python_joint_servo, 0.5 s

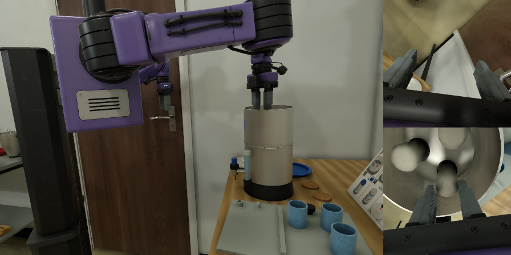R joints 96 25 88 82 59 112 11, 550 -80 315, 0 0 -100, 17 -99 0, 38. L joints 149 111 46 136 -36 -145 89, 326 385 312, 0 0 -100, 0 100 0, 94. Torso joints 847. Base. Camera 47 -699 398, 35 92 -17, 93 -37 -6
right.servo_j([1.682, 0.443, 1.534, 1.436, 1.033, 1.948, 0.184])
right.gripper.move(0.038)
left.servo_j([2.595, 1.933, 0.799, 2.366, -0.626, -2.531, 1.561])
left.gripper.move(0.094)
torso.move(0.847)
base.move(0.000, 0.000, 0.000)

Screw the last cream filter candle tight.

right.servo_j([1.777, 0.435, 1.406, 1.439, 1.182, 1.841, -1.082])
